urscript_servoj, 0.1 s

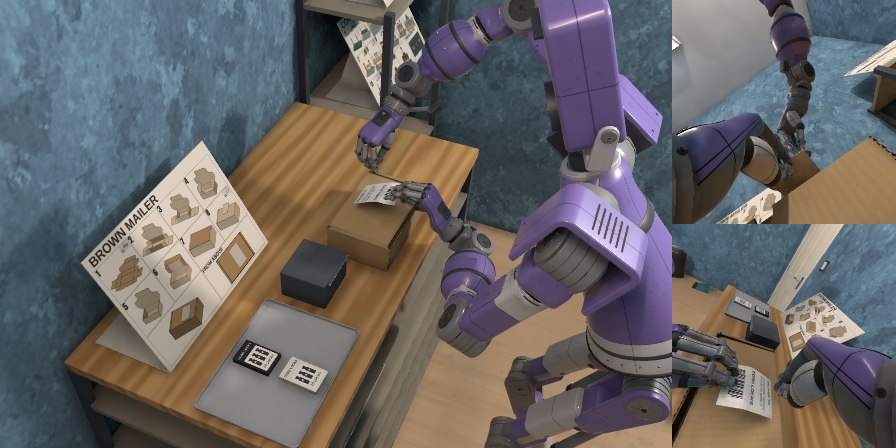R joints -27 147 20 93 15 29 86, 552 -154 979, 5 11 -99, 43 89 12, 0, tips 15 48 122, 22 50 125, 6 48 124, -12 51 121. L joints 54 4 -85 84 -92 -81 99, 479 -128 940, 99 -6 -14, -14 6 -99, 0, tips 15 -42 123, 20 -53 125, 4 -52 125, -12 -49 121. Torso joints 431. Base. Camera 66 1130 2067, 30 -66 -68, -91 -41 0
servoj([-0.4692, 2.5709, 0.3571, 1.6220, 0.2682, 0.4999, 1.5085]) # right
rq_move(255) # right
set_thumb([0.015, 0.048, 0.122]) # right
set_index([0.022, 0.050, 0.125]) # right
set_middle([0.006, 0.048, 0.124]) # right
set_ring([-0.012, 0.051, 0.121]) # right
servoj([0.9494, 0.0615, -1.4868, 1.4658, -1.6018, -1.4075, 1.7237]) # left
rq_move(255) # left
set_thumb([0.015, -0.042, 0.123]) # left
set_index([0.020, -0.053, 0.125]) # left
set_middle([0.004, -0.052, 0.125]) # left
set_ring([-0.012, -0.049, 0.121]) # left
set_torso([0.431])
set_base([0.000, 0.000, 0.0000])

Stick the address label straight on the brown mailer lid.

set_thumb([0.021, 0.081, 0.100]) # right
set_index([0.018, 0.025, 0.111]) # right
set_middle([0.005, 0.038, 0.118]) # right
servoj([0.9490, 0.0619, -1.4867, 1.4647, -1.6016, -1.4076, 1.7250]) # left
set_thumb([0.016, -0.056, 0.118]) # left
set_index([0.020, -0.046, 0.122]) # left
set_middle([0.005, -0.048, 0.122]) # left
set_ring([-0.012, -0.048, 0.120]) # left
